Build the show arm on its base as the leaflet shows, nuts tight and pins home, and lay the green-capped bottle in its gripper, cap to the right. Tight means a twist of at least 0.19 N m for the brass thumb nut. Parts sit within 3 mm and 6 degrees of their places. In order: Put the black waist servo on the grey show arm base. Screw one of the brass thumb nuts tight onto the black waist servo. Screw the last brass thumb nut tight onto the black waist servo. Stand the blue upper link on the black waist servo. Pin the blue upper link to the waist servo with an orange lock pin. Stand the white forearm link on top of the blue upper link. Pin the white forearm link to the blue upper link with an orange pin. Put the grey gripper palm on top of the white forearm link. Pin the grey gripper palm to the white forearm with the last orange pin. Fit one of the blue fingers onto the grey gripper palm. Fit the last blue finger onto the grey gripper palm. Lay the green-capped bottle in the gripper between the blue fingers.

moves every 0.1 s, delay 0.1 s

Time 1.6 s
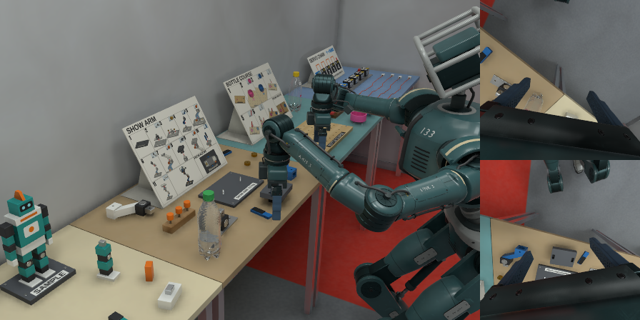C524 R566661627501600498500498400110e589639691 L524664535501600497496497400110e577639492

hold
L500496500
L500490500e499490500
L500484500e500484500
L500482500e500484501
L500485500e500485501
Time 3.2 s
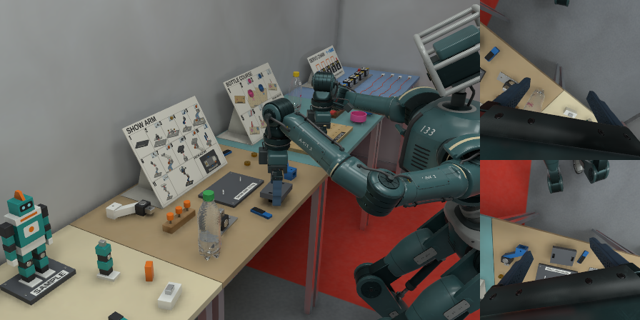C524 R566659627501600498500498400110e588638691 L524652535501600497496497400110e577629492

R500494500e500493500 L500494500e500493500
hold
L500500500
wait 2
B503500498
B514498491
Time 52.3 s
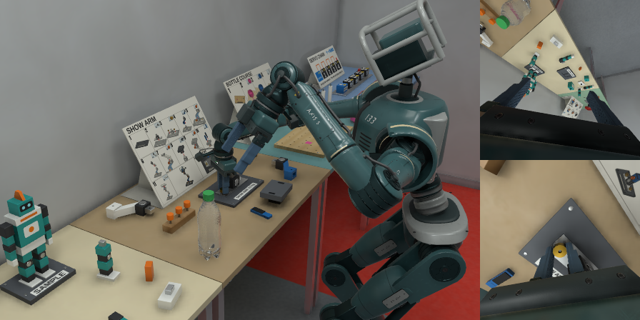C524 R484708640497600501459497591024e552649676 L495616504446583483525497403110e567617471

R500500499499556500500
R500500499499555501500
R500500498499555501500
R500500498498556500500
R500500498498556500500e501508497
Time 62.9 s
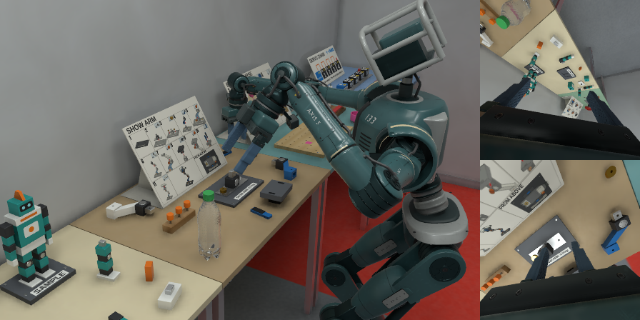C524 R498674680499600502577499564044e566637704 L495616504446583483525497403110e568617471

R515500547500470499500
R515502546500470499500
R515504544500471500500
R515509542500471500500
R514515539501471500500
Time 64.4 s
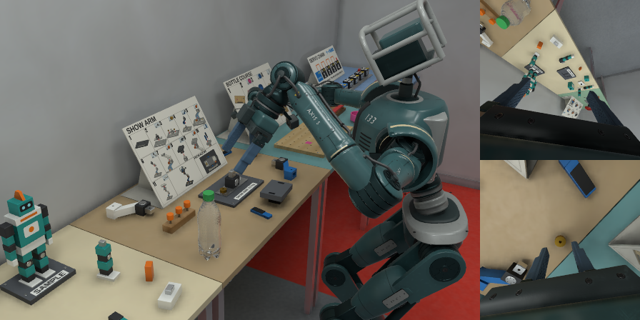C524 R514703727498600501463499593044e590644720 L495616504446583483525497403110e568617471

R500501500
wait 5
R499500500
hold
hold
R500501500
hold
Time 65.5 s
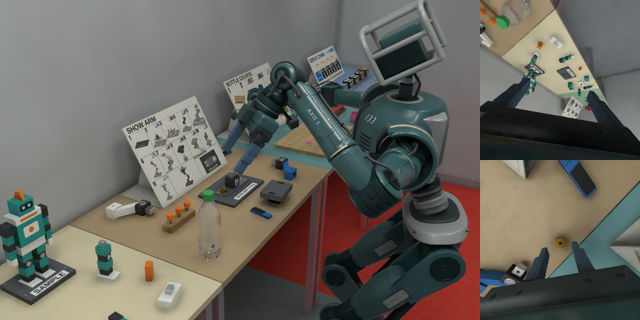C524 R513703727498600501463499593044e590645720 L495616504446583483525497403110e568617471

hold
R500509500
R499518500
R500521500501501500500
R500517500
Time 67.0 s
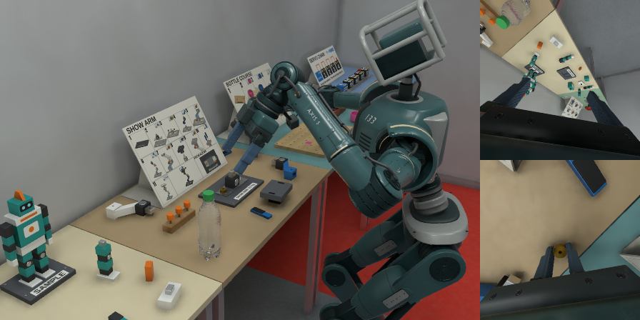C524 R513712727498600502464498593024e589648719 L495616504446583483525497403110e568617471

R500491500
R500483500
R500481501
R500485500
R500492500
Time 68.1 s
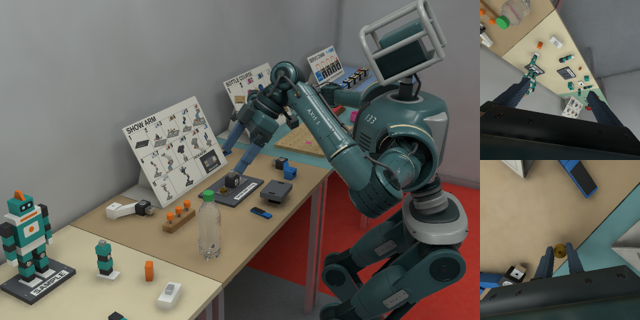C524 R513705726498600501461498592024e589645720 L495616504446583483525497403110e568617471

R489493457500476500500
R489493452500473500500
R489493450499471500500
R488493450499471500500
R488492450500471500500
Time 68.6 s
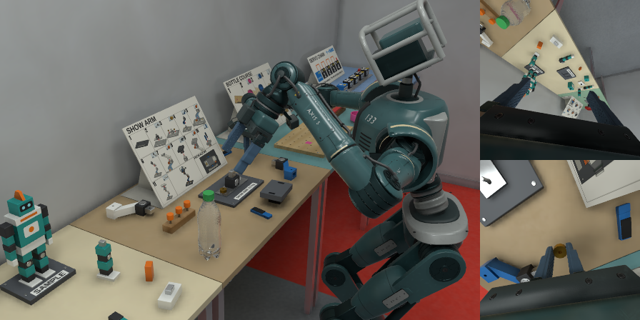C524 R508702703497600500425498567024e583646716 L495616504446583483525497403110e568617471

R488492451500472500500
R489492452499472500500
R489493452499473500500
R490495455500475501500
R492502464500480501500
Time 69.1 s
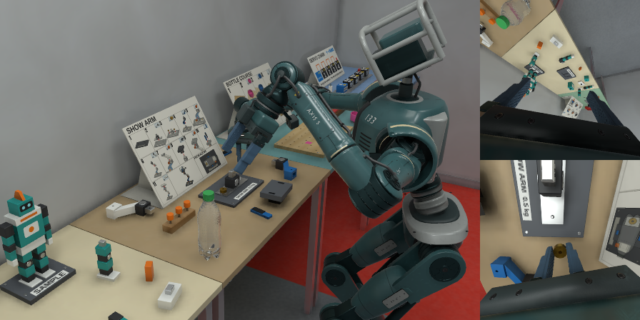C524 R501697674498600498401498516024e570645706 L495616504446583483525497403110e568617471

R495510476499486500500
R497515488499493500500
R499515495500497500500
R500510499
hold
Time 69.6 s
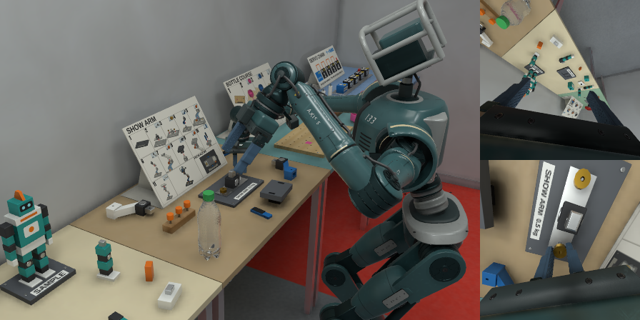C524 R500702664498600497400498497024e567648702 L495616504446583483525497403110e568617471

R500501500
hold
hold
R500500500
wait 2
R500503500500500501500
R500506500500499501500
R500509501
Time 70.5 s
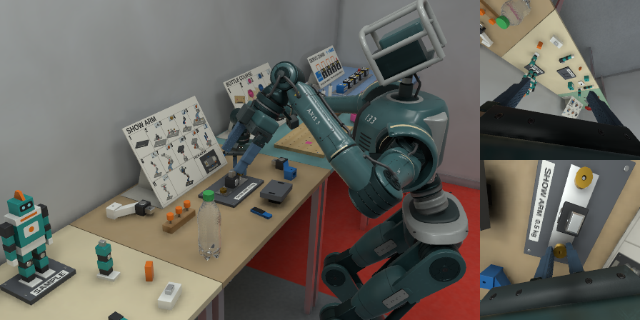C524 R500704664498600497400497497024e567648702 L495616504446583483525497403110e568617471

R500509501
R500506500
hold
hold
R500502499
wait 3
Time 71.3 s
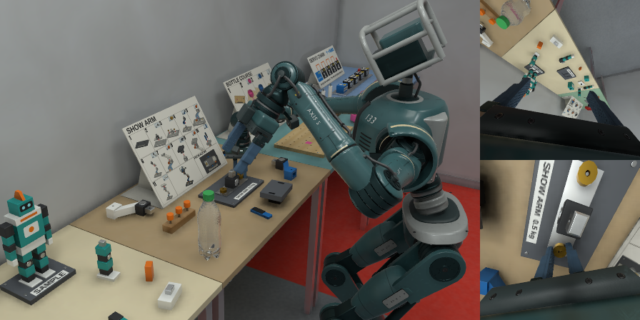C524 R500707665497600497400497497023e567650702 L495616504446583483525497403110e568617471

R500498500
R500493500
R500489500
R500486500
R500485500
R500490500
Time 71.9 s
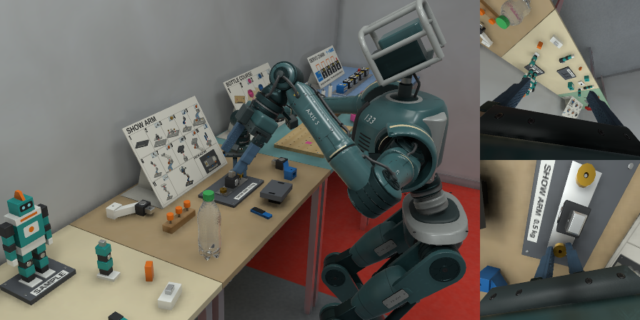C524 R500703664497600497400497496023e567648703 L495616504446583483525497403110e567617471

R500500501
hold
hold
hold
hold
R500499500500504500500
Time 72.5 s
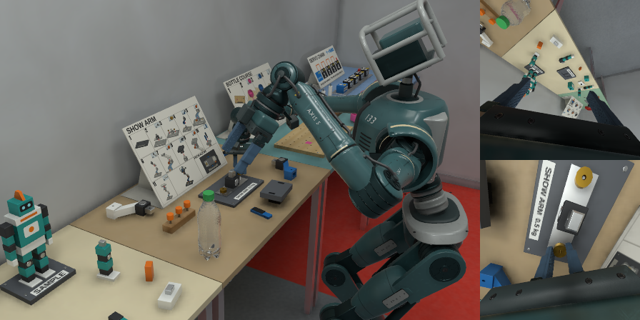C524 R500703665497600497400497496023e567648703 L495616504446583483525497403110e568617471

R500498500500508500500
R500500500500510500500
R500503500499509500500
R500504499499505500500
hold
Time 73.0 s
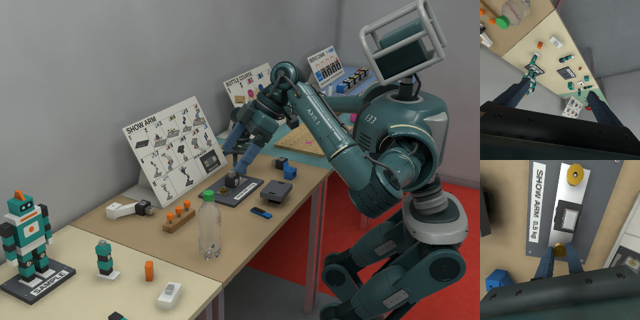C524 R500703665497600497400497509023e567648703 L495616504446583483525497403110e568617471

R500501500
hold
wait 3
R500503500500502500500
R501505500500503500500
R501507500
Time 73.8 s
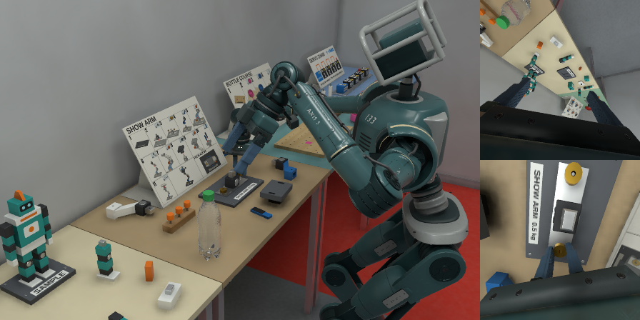C524 R500704665497600497401497511023e568649703 L495616504446583483525497403110e568617471

R500507500
R500506500
R500503500
hold
hold
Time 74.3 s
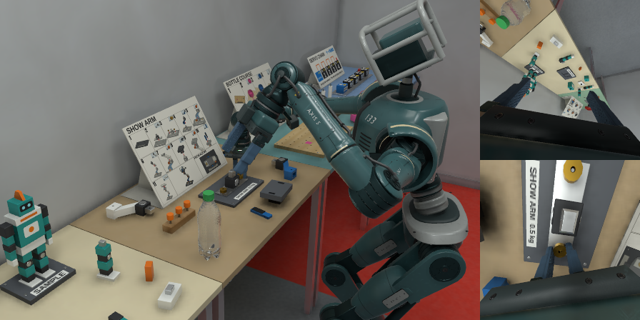C524 R500707665496600497401497513023e568650702 L495616504446583483525497403110e568617471

R501502501
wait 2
R501502500500523499500
R501501500500546499500
R501501500499555499500
R501501500499555499500
R501501500499556498500
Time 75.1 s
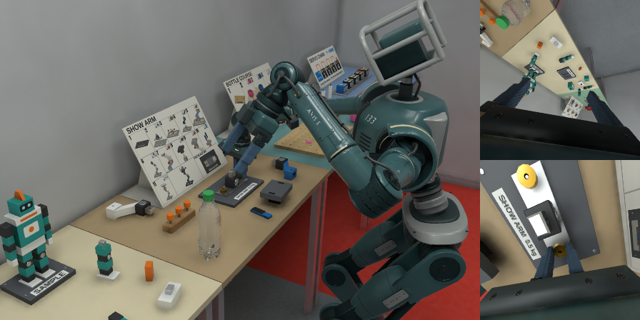C524 R499707665495600499427498568023e568651702 L495616504446583483525497403110e568617471

R501501500498556498500
R501501500498556499500
R501501500498556499500
R501501500498556499500
R501501500498556499500
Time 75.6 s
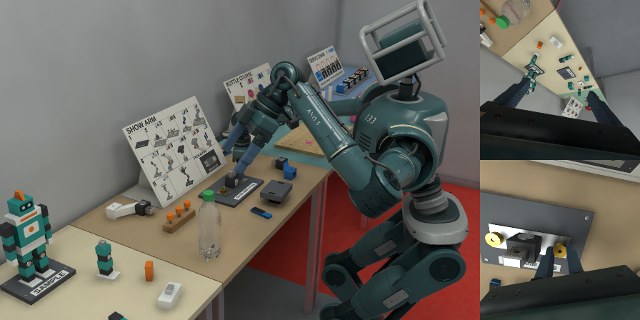C524 R499707667497600501521500598023e568654701 L495616504446583483525497403110e568617471

R501501500498556499500
R501501500498556499500
R501501500498556499500
R501501500498556499500
R501501500498556499500
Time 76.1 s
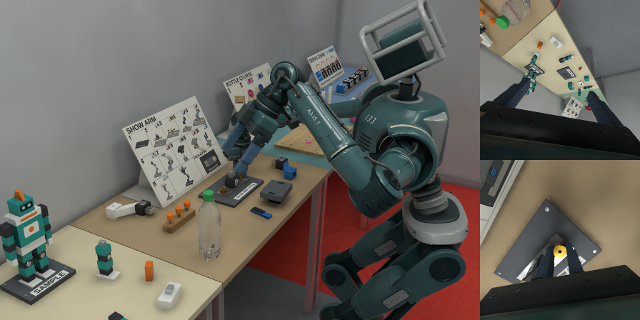C524 R500707668499600501594501533023e569657700 L495616504446583483525497403110e568617471

R501501500498556499500
R501501500499556499500
R501501500499552498500
R501501500499536499500
R501501500499518499515
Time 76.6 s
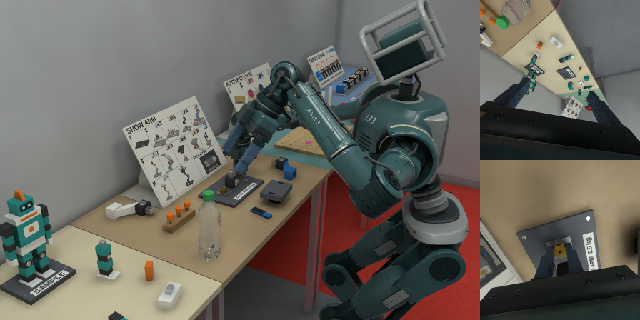C524 R502707667500600499581500441023e569661699 L495616504446583483525497403110e568617471

R501501500499506499513
R500500500
hold
R499499500500496500500
R500500500500478501500
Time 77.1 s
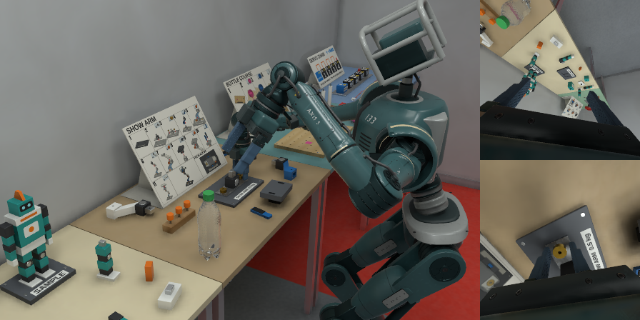C524 R502707667501600498576499435036e569661698 L495616504446583483525497403110e568617471

R500500500501457501500
R500499500501446501500
R499499500501444501500
R500500500501444501500
R500500500501445501500
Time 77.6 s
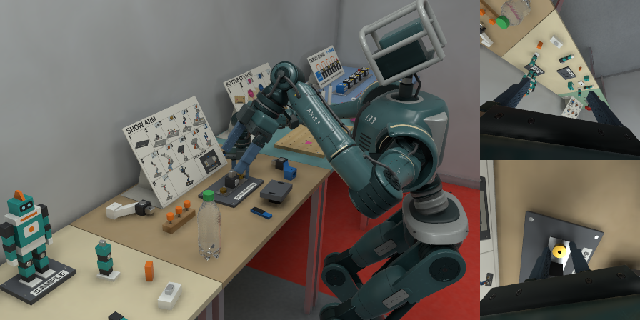C524 R501707668500600500599500510036e569658700 L495616504446583483525497403110e568617471

R500500500501445501500
R500500500501445501500
R500500500501444501500
R500500500501444501500
R500500500501444501500
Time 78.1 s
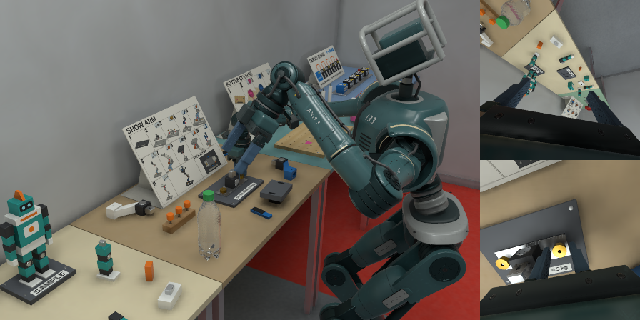C524 R499707667498600500544501590036e568655701 L495616504446583483525497403110e568617471

R500500500501445501500
R500500500501445501500
R500500500501444501500
R500500500501444501500
R500500500501444500500
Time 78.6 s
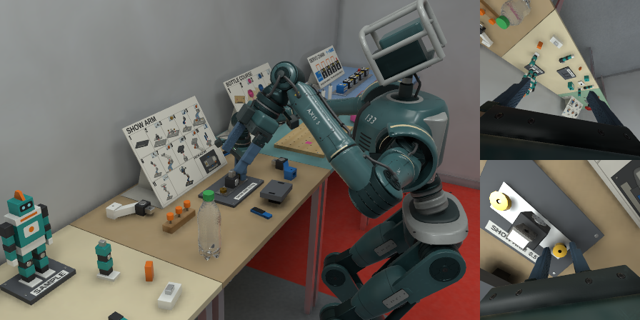C524 R499707666496600499446499584036e568652702 L495616504446583483525497403110e568617471

R500500500501445501500
R500500500501445501500
R500500500501445501500
R500500500501445500500
R500500500501445501500
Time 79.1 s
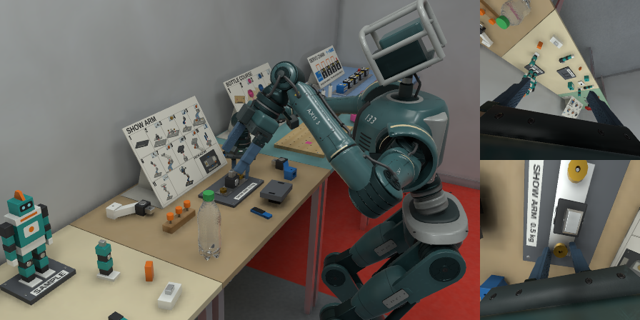C524 R500707665497600497400497498036e568650702 L495616504446583483525497403110e568617471

R500500500501445501500
R500500500501445501500
R500500500501444500500
R500500500501444500500
R500500500501444501500
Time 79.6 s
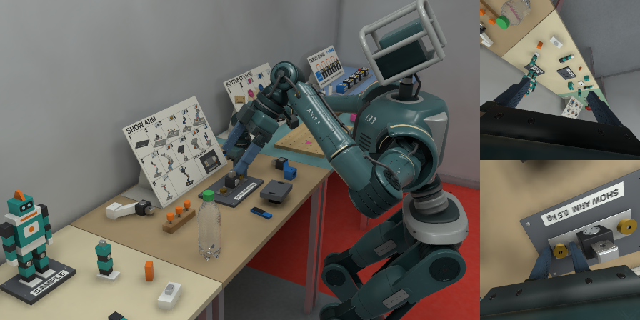C524 R502707665499600497449497414036e567648703 L495616504446583483525497403110e568617471

R500500500500445501500
R500500500501448501500
R500500500501464501500
R500500500500482500464
hold
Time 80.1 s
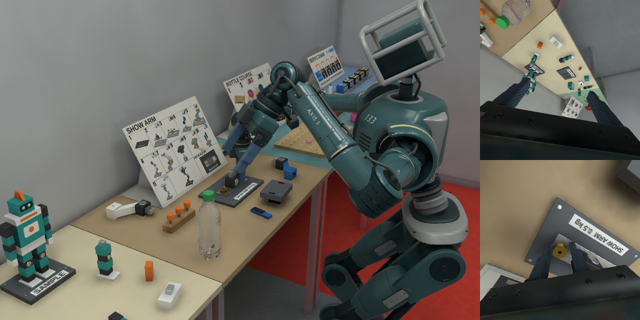C524 R502707666500600497529497404036e567646703 L495616504446583483525497403110e568617471

R500500500500499500500
hold
hold
hold
R500499500500523500500
R500500500500545499500
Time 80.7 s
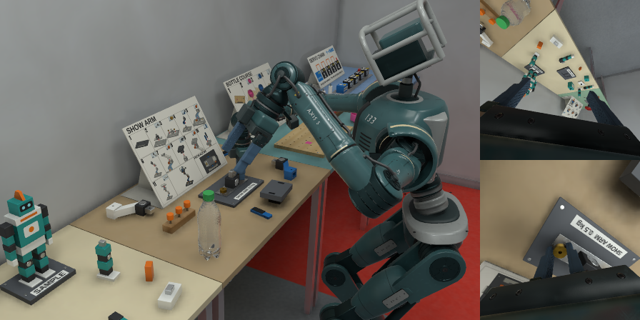C524 R502707666500600497529497404024e567646703 L495616504446583483525497403110e568617471

R500500500499555499500
R500500500499556499500
R500500500498556499500
R500500500498555499500
R500500500499556499500
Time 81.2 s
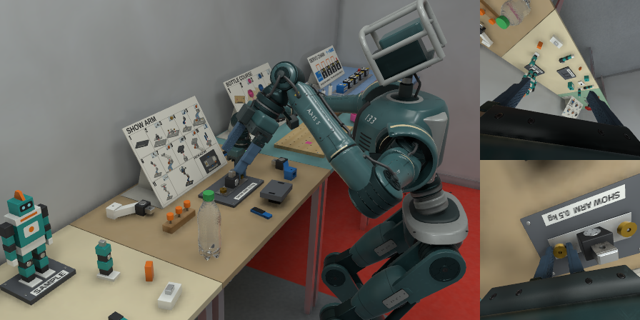C524 R501707665499600496435496424024e567648703 L495616504446583483525497403110e568617471

R500500501499556500500
R500499501499556500500
R501499501499555499500
R501499501499556499500
R501499501499556499500
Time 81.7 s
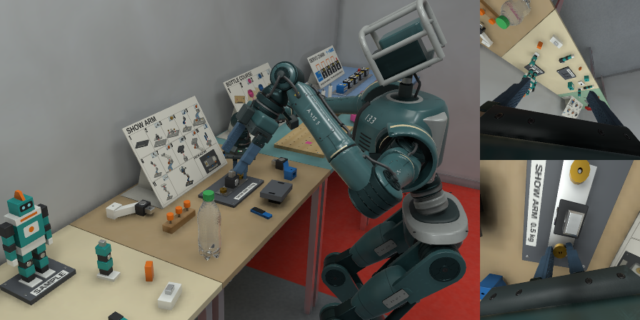C524 R499707665496600497403497526024e568650702 L495617504446583483525497403110e568617471

R501499501499556499500
R501499500499555499500
R501499500499555499500
R501500500499555499500
R501500500498555498500
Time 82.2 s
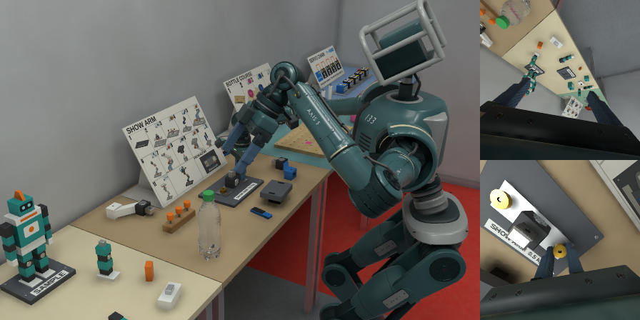C524 R499707666496600500471499596023e568653702 L495616504446583483525497403110e568617471

R501499500498556498500
R500499500498556499500
R500499500498555499500
R500499500498555499500
R501499501498555499500
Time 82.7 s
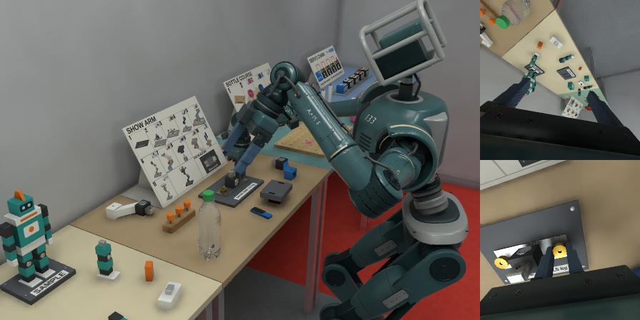C524 R499707667498600501559500581023e568655701 L495616504446583483525497403110e568617471

R501499501498556499500
R501499501499556499500
R501499501499556499500
R501499501499555499500
R501499501499556499500
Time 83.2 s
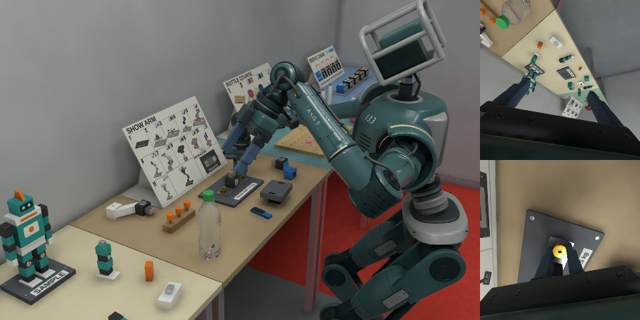C524 R501708668500600500600500493023e569658700 L495617504446583483525497403110e568617471

R501499501499553499500
R501499501499536499500
R501499501499517499515
R501499501499506499513
hold
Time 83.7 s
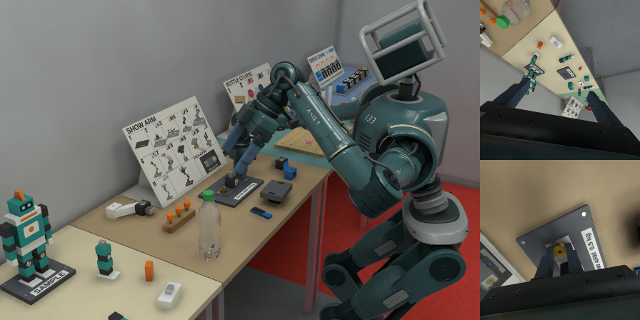C524 R502707667500600499575499434027e569661699 L495616504446583483525497403110e568617471

hold
R500500499500496500500
R500500499501477500500
R500500500501457501500
R500501500501447501500
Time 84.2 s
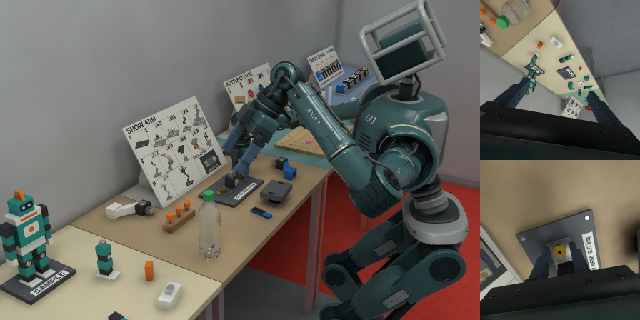C524 R502707667500600499587499452036e569660699 L495616504446583483525497403110e568617471

R500501500501445501500
R500500500501444501500
R500500500501444501500
R500500500501445501500
R500500500501445501500
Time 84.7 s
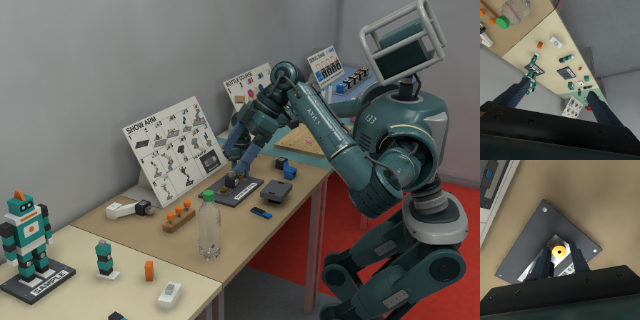C524 R500708668499600500587501549036e569657701 L495616504446583483525497403110e568617471

R500500500501445501500
R500500500501444501500
R500500500501445501500
R500500500501444501500
R500500500501445501500
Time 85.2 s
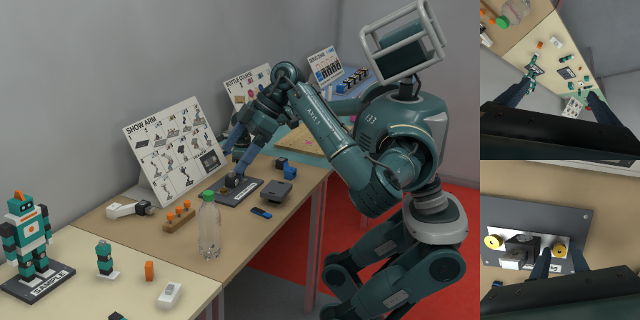C524 R499708667497600500504500600036e568654702 L495616504446583483525497403110e568617471

R500499500501445501500
R500500500501445500500
R500500500501444501500
R500500500501444501500
R500499500501445501500
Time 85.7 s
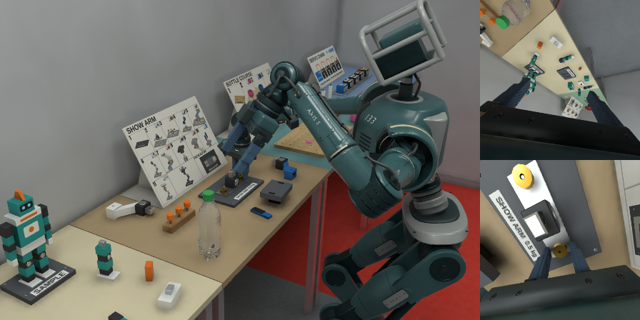C524 R499708665496600498417498556036e568651702 L495616504446583483525497403110e568617471

R500500500501445501500
R500500500501445501500
R500500500501445501500
R500500500501444500500
R500500500501444500500
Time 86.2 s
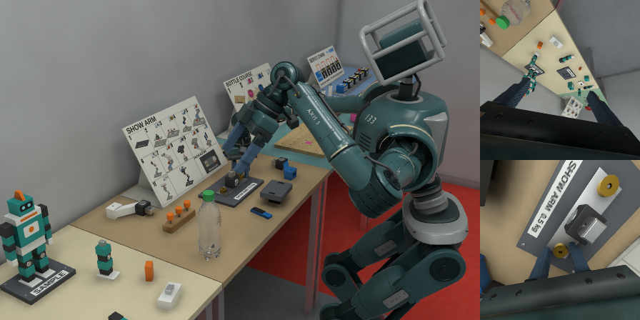C524 R501707665497600497409496459036e568649703 L495616504446583483525497403110e568617471

R500500500501444501500
R500500500501445501500
R500500500501445501500
R500500500501444501500
R500500500501447501500
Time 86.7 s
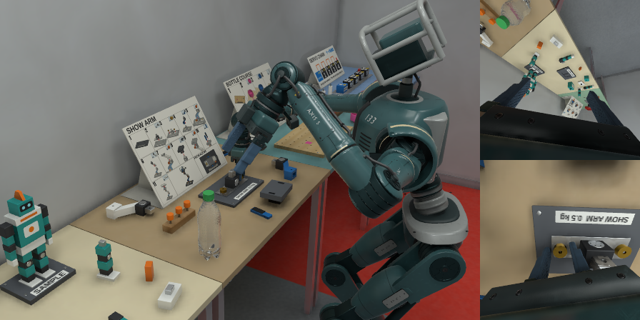C524 R502708665499600497487497401036e567647703 L495616504446583483525497403110e568617471

R500500500500465500500
R500500500500483500464
hold
hold
R500500500500500500500
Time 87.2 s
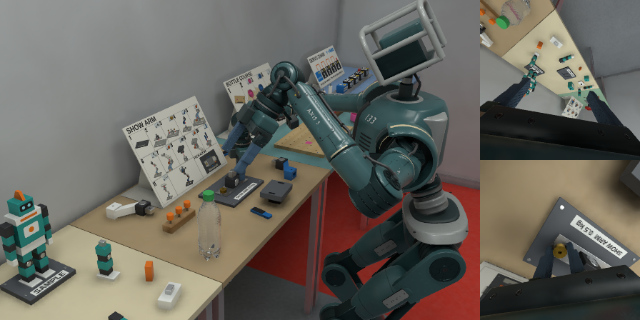C524 R502708666500600497531497405025e567646703 L495616504446583483525497403110e568617471

hold
hold
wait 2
R500500500500523499500
R500500500499545499500
R500500500499555499500
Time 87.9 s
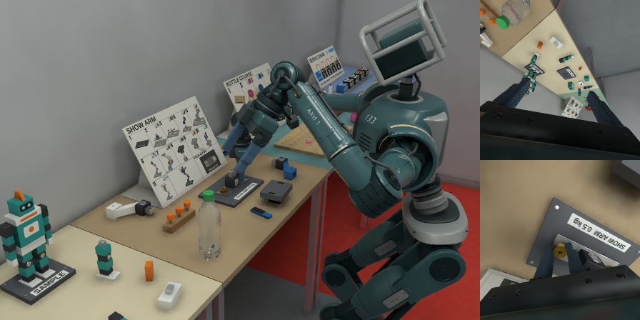C524 R502708666500600497510497401025e567646703 L495616504446583483525497403110e568617471

R500500500499555499500
R500500500498556499500
R500500500498556499500
R500500500499555499500
R500500501499556500500
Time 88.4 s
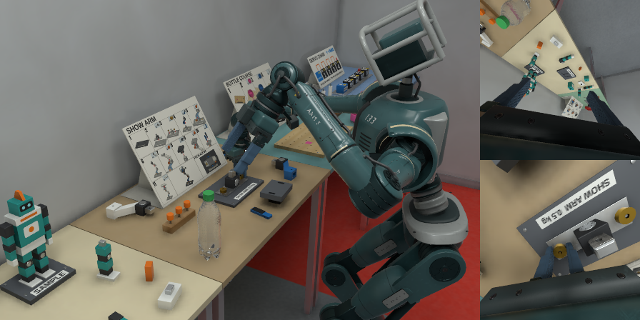C524 R501708664499600496421497439025e567648702 L495616504446583483525497403110e568617471

R501500501499556500500
R501500501499556499500
R501500501499556499500
R501500501499555499500
R501500501499556499500
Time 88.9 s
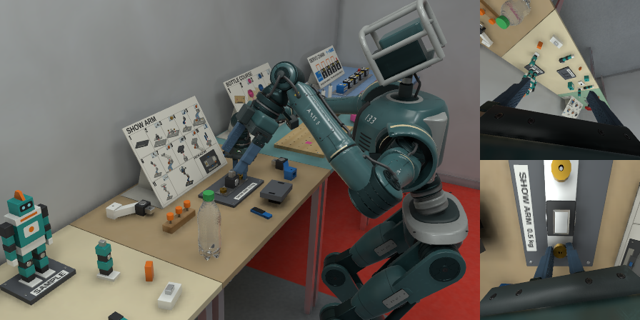C524 R499708665496600498411497545024e568651702 L495616504446583483525497403110e568617471

R501500501499556499500
R501500501499556498500
R501499500499556498500
R500499500499556499500
R500499500499555499500
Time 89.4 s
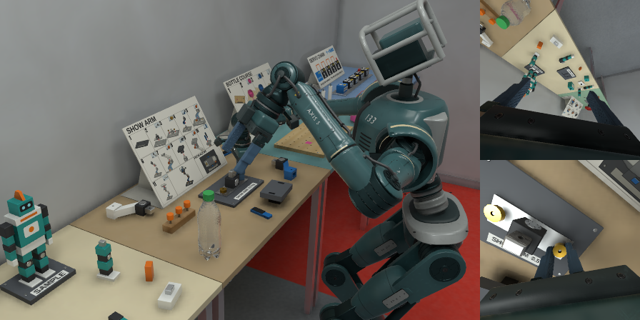C524 R499708666496600500481499598023e568653702 L495616504446583483525497403110e568617471

R500499500498555499500
R500500500498556499500
R500499501498556499500
R500499501498555499500
R500499501498556499500
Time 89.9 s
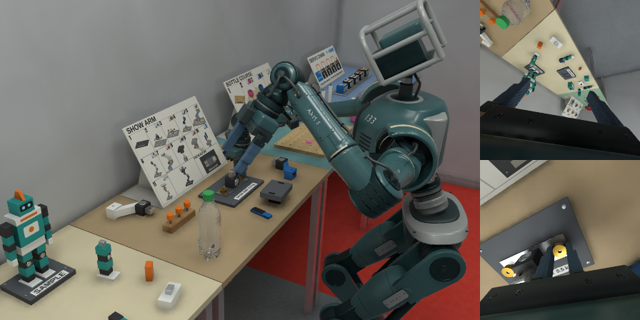C524 R500708668499600501580501560023e568656701 L495616504446583483525497403110e568617471

R500499501499556499500
R501499501499556499500
R501499501499555499500
R501499501499555499500
R501499501499552499500
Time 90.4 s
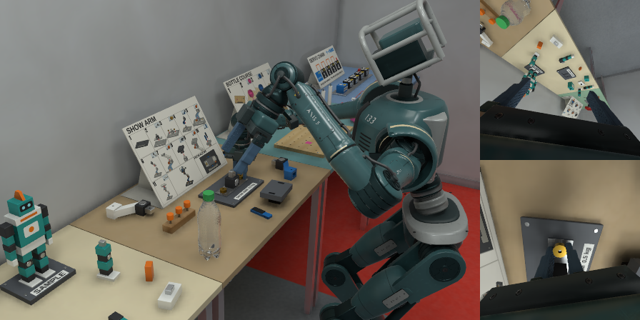C524 R501708667500600499596500473023e569659700 L495617504446583483525497403110e568617471

R501499501499536499500
R501499501499518499514
R501499501500506499513
hold
hold
